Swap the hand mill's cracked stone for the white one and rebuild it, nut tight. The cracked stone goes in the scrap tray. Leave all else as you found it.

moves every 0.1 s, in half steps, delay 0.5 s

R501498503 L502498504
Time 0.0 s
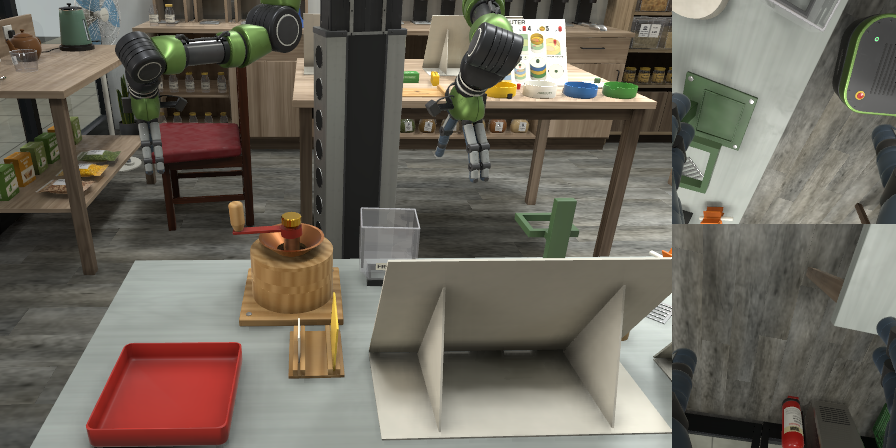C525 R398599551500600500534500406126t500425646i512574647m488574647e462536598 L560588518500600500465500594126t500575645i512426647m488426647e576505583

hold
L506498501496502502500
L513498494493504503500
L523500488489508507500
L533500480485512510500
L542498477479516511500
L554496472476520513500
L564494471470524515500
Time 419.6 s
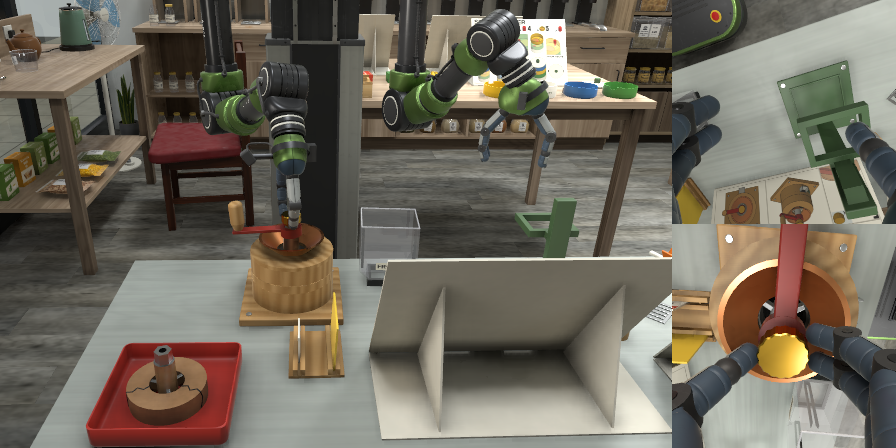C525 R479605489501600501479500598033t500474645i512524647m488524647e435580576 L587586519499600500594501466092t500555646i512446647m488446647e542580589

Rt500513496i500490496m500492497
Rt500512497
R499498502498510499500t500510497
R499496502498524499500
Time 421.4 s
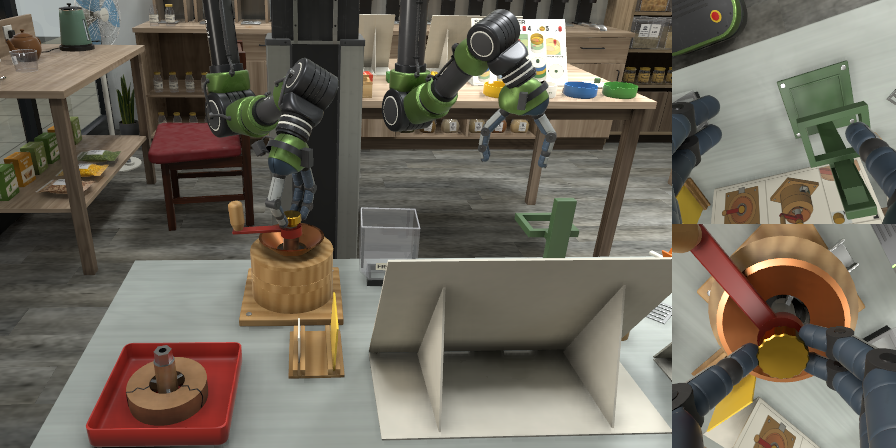C525 R479605489501600500557499582027t500475645i512519647m488519646e441579569 L587586520499600500594501466092t500555646i512446647m488446647e542580589

R497496501500504500500t500502499i500498499m500498499
Rt500499500i500501500m500501500
Rt500498500i500502500m500502500
R498498503t500497500i500503500m500503500
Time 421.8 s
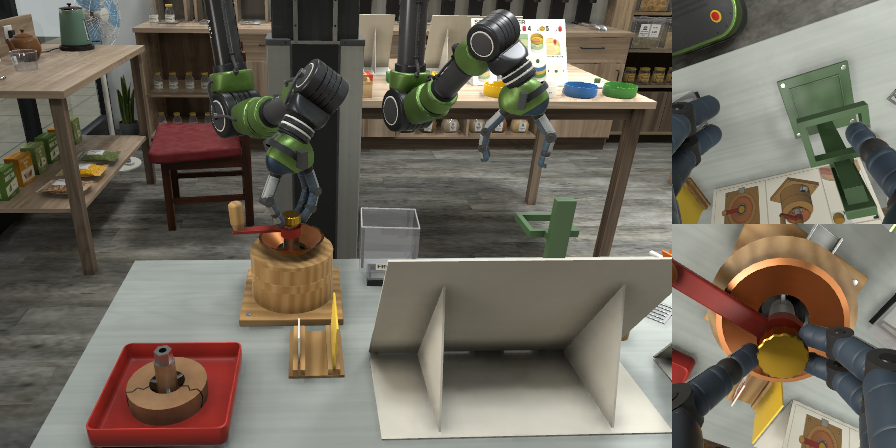C525 R479605489501600500579499561027t500475645i512519647m488519646e444578565 L587586519499600500594501466092t500555646i512446647m488446647e542580589

Rt500496500i500504500m500504500
Rt500495501i500508500m500508500
R499500502t500498501m500506500
Ri500504499
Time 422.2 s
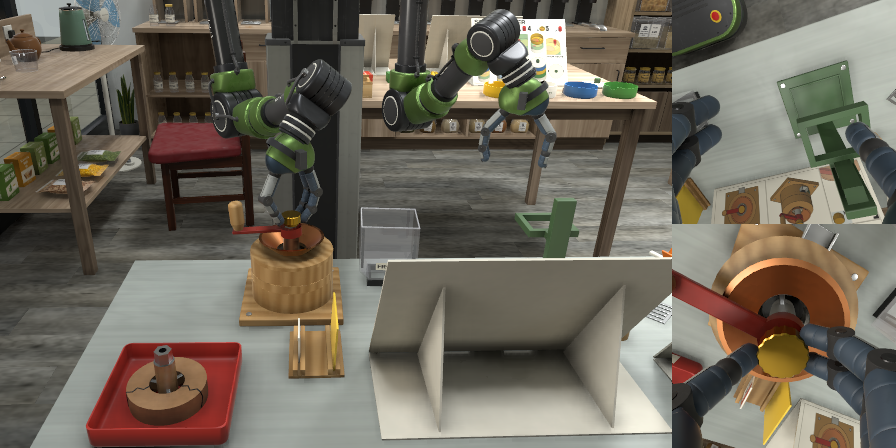C525 R479605489501600500582500557029t500474645i512520647m488521647e445578565 L587586520499600500594501466092t500555646i512446647m488446647e542580589

Rt500501500
R499498502500496500500
R499498502500478500500
R499500502500452500500
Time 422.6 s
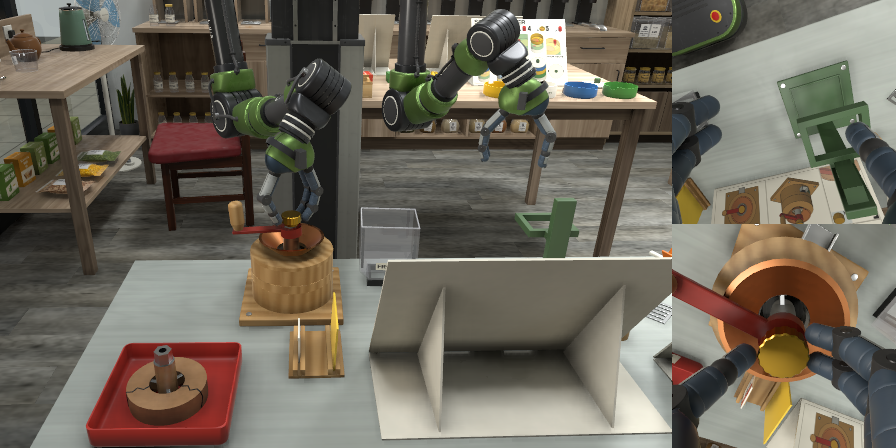C525 R479605489501600500582500557038t500470645i512525647m488525647e444578565 L587586520499600500594501466092t500555646i512446647m488446647e542580589

R498500503500420500500
R498498503498394499500
R498498503498378499500
R499498502498376499500
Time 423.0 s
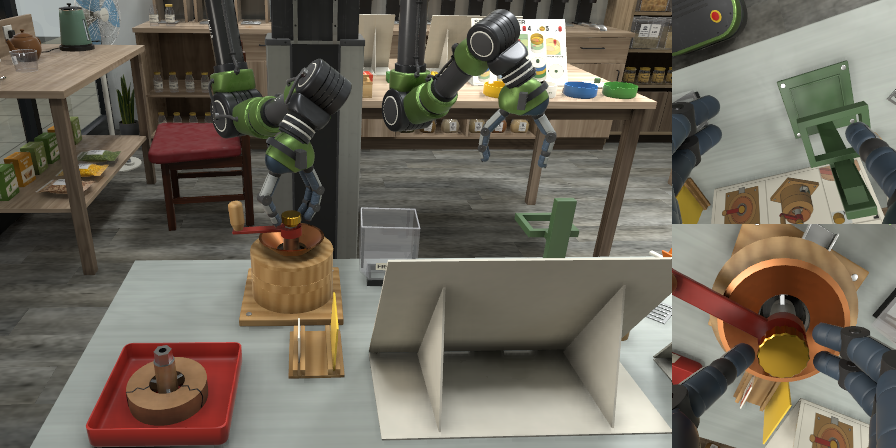C525 R479605489501600500581500558042t500470646i512529646m488529647e444578565 L587586519499600500594501466092t500555646i512446647m488446647e542580589

R499498502497390498500
R498498499497414498500
R497498501497446498500
R499500502498474499500
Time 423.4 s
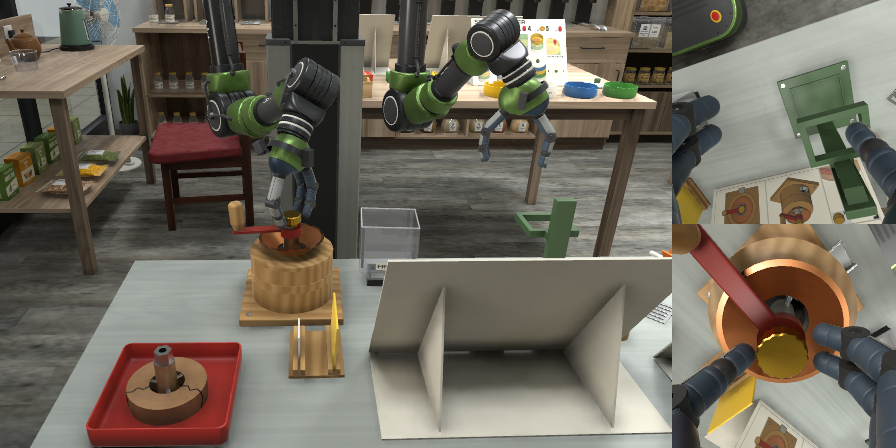C525 R479605489500600501545499589042t500470646i512529646m488529647e441579569 L587586520499600500594501466092t500555646i512446647m488446647e542580589

hold
hold
hold
R499498502t500504500i500496500m500496500
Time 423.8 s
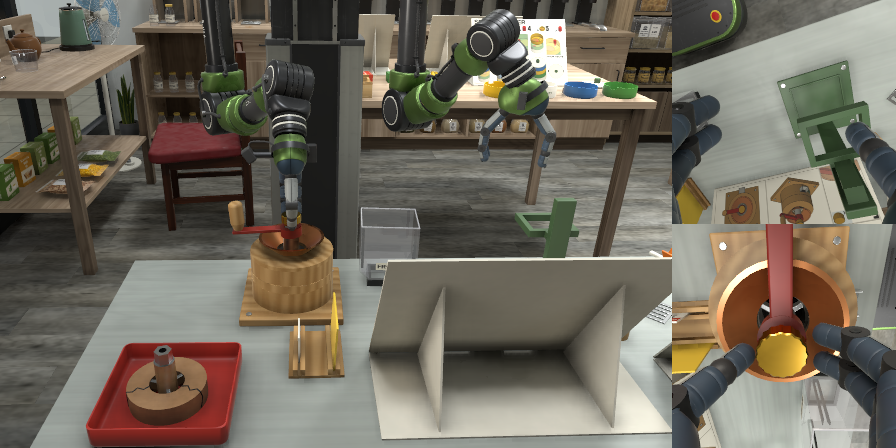C525 R479605489500600501486500599042t500470646i512529646m488529647e435580576 L587586520499600500594501466092t500555646i512446647m488446647e542580589

Rt500505500m500495500
Rt500505500i500496500m500495500
Rt500502500i500496500m500495500
Rt500500499i500496500m500495500
Rt500499500i500496501m500495500
Ri500496500m500495500
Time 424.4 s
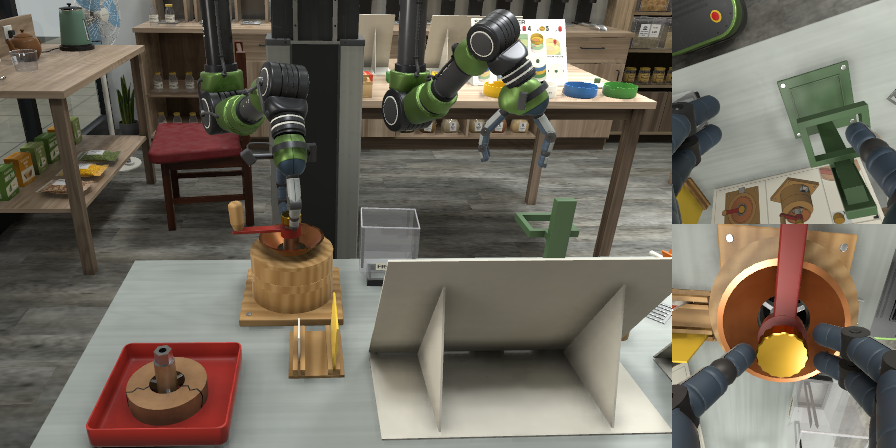C525 R479605489501600500479500598041t500471646i512528646m488529647e435580577 L587586520499600500594501466092t500555646i512446647m488446647e542580589

Ri500495500m500495500
R499500502500502500500i500494500m500500499
R499498502500512500500t500503499i500498499m500498499
R500498500500524500500t500509498i500495498m500494498
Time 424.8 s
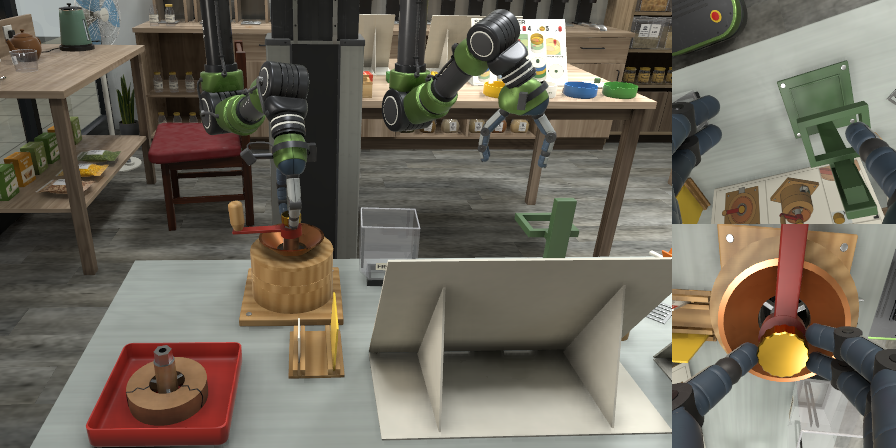C525 R479605489501600500479500598032t500473646i512523646m488522647e435580577 L587586519499600500594501466092t500555646i512446647m488446647e542580589

R500498500500540500500t500512496i500493497m500491497
R500498500500554500500t500511497
R499498502500564500500t500511497i500491497m500490497
R499498502500568500500t500510497
R499498502500570500500
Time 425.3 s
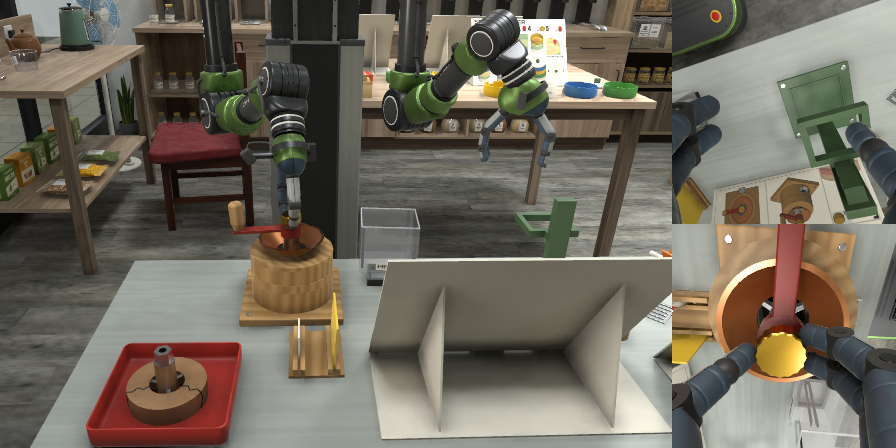C525 R479605489501600500481500598030t500472646i512520647m488520647e435580576 L587586520499600500594501466092t500555646i512446647m488446647e542580589

R497498501499570502500i500492498m500491498
R497498501499570502500
R499498502500570500500
R499498502500566500500i500491497m500490497
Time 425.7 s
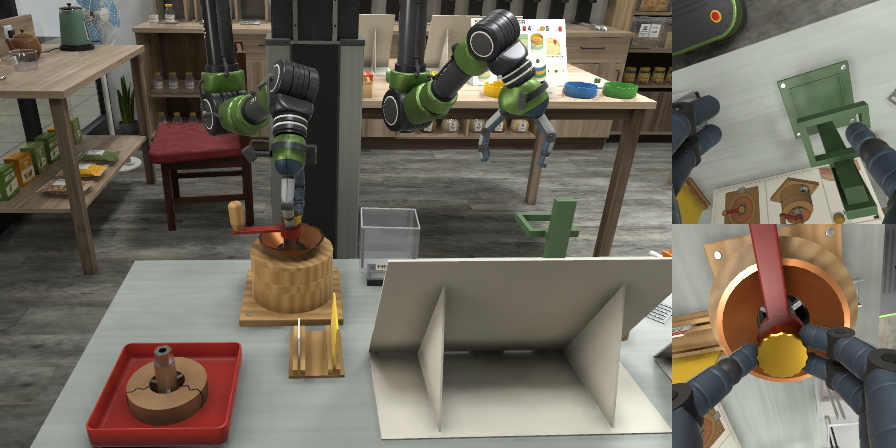C525 R479605489501600501509499600027t500475645i512519646m488519646e436580575 L587586519499600500594501466092t500555646i512446647m488446647e542580589

R497498501500558500500i500492497m500491497
R496498502502548501500
R496498502502538501500
R498498503502524501500i500491497m500490497
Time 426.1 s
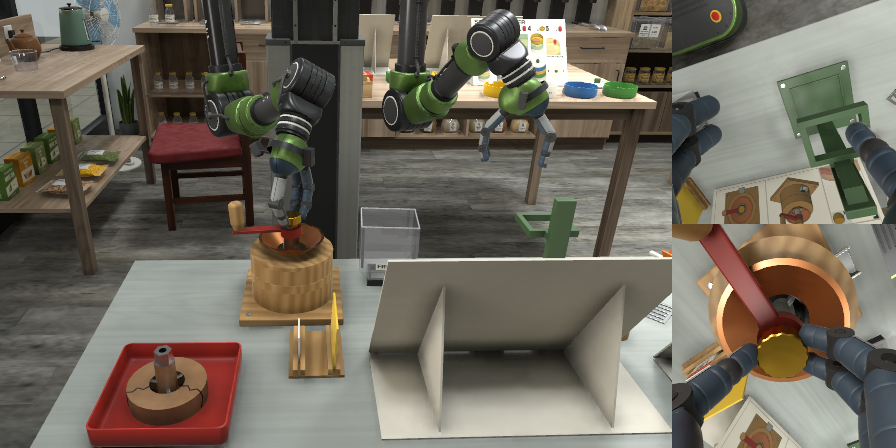C525 R479605489501600500548500588027t500475645i512519647m488519647e440579570 L587586520499600500594501466092t500555646i512446647m488446647e542580589

R496498502499512502500t500507498i500494498m500493498
Rt500502499i500498499m500498499
Rt500499500i500501500m500501500
Rt500498500i500502500m500502500
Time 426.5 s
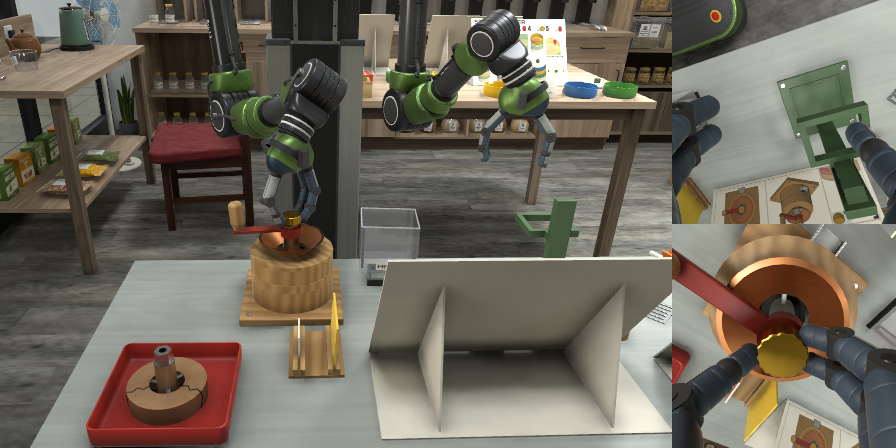C525 R479605489501600500576499565027t500475645i512519646m488519647e443578566 L587586519499600500594501466092t500555646i512446647m488446647e542580589

Rt500497500i500503500m500503500
Rt500496500i500504500m500504500
Rt500495500i500507500m500509499
Rt500498500
